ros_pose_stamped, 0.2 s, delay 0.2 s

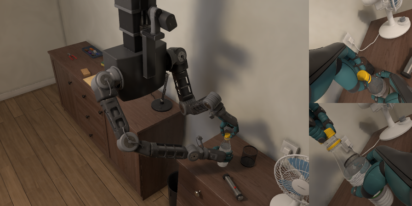R 509 226 961, -17 92 -34, 98 18 0, 46, tips 16 16 124, 21 76 125, 4 79 125, -12 82 121. L 514 213 1087, 1 0 -100, -76 -65 -1, 25, tips 15 -24 124, 24 -63 125, 6 -64 125, -10 -42 56. Base. Camera 1185 -816 2107, -64 51 -57, 62 78 0
right_pose: {position: {x: 0.5088, y: 0.2260, z: 0.9613}, orientation: {x: -0.524, y: -0.630, z: -0.367, w: 0.440}}
right_gripper: {position: 0.0459}
right_thumb: {thumb_x: 0.0156, thumb_y: 0.0164, thumb_z: 0.1239}
right_index: {index_x: 0.0209, index_y: 0.0760, index_z: 0.1253}
right_middle: {middle_x: 0.0039, middle_y: 0.0786, middle_z: 0.1250}
right_ring: {ring_x: -0.0125, ring_y: 0.0821, ring_z: 0.1212}
left_pose: {position: {x: 0.5138, y: 0.2131, z: 1.0870}, orientation: {x: -0.909, y: 0.417, z: -0.004, w: 0.002}}
left_gripper: {position: 0.0246}
left_thumb: {thumb_x: 0.0151, thumb_y: -0.0242, thumb_z: 0.1241}
left_index: {index_x: 0.0238, index_y: -0.0633, index_z: 0.1253}
left_middle: {middle_x: 0.0060, middle_y: -0.0644, middle_z: 0.1247}
left_ring: {ring_x: -0.0099, ring_y: -0.0424, ring_z: 0.0563}
base: {forward: 0.0000, left: 0.0000, turn_left: 0.000}

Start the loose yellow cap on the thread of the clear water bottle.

right_pose: {position: {x: 0.5088, y: 0.2260, z: 0.9613}, orientation: {x: -0.524, y: -0.630, z: -0.366, w: 0.440}}
right_gripper: {position: 0.0310}
right_thumb: {thumb_x: 0.0185, thumb_y: 0.0594, thumb_z: 0.1087}
right_index: {index_x: 0.0202, index_y: 0.0487, index_z: 0.1181}
right_middle: {middle_x: 0.0042, middle_y: 0.0638, middle_z: 0.1213}
right_ring: {ring_x: -0.0123, ring_y: 0.0756, ring_z: 0.1205}
left_pose: {position: {x: 0.5135, y: 0.2147, z: 1.0826}, orientation: {x: -0.909, y: 0.417, z: -0.003, w: 0.002}}
left_gripper: {position: 0.0099}
left_thumb: {thumb_x: 0.0159, thumb_y: -0.0360, thumb_z: 0.1217}
left_index: {index_x: 0.0227, index_y: -0.0572, index_z: 0.1236}
left_middle: {middle_x: 0.0064, middle_y: -0.0593, middle_z: 0.1232}
left_ring: {ring_x: -0.0099, ring_y: -0.0416, ring_z: 0.0566}
